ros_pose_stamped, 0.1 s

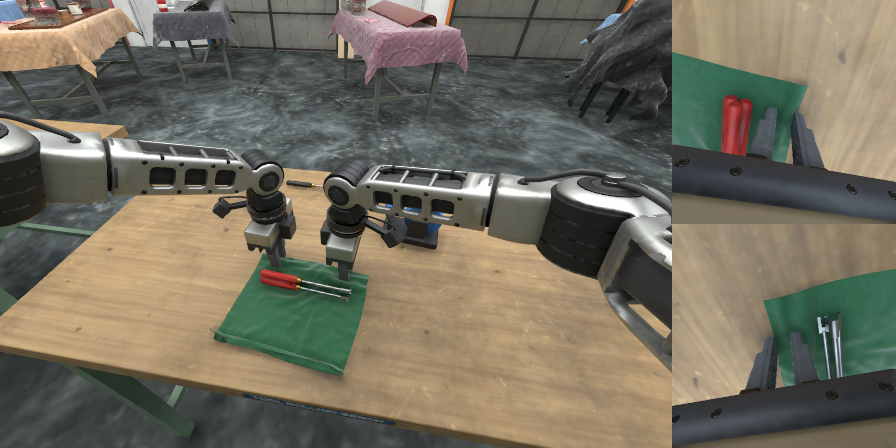R 484 1 867, 0 0 -100, -98 21 0, 17. L 512 145 866, 0 0 -100, 98 -20 0, 18. Base. Camera 123 4 1325, 73 3 -68, 5 -100 0
right_pose: {position: {x: 0.4836, y: 0.0013, z: 0.8673}, orientation: {x: -0.629, y: 0.777, z: -0.001, w: 0.001}}
right_gripper: {position: 0.0168}
left_pose: {position: {x: 0.5117, y: 0.1448, z: 0.8658}, orientation: {x: 0.776, y: 0.631, z: 0.000, w: 0.001}}
left_gripper: {position: 0.0181}
base: {forward: 0.0000, left: 0.0000, turn_left: 0.000}

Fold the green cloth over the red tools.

right_pose: {position: {x: 0.4830, y: 0.0023, z: 0.8635}, orientation: {x: -0.629, y: 0.777, z: -0.001, w: 0.001}}
left_pose: {position: {x: 0.5120, y: 0.1448, z: 0.8621}, orientation: {x: 0.776, y: 0.631, z: 0.000, w: 0.001}}
base: {forward: -0.0001, left: 0.0001, turn_left: 0.000}
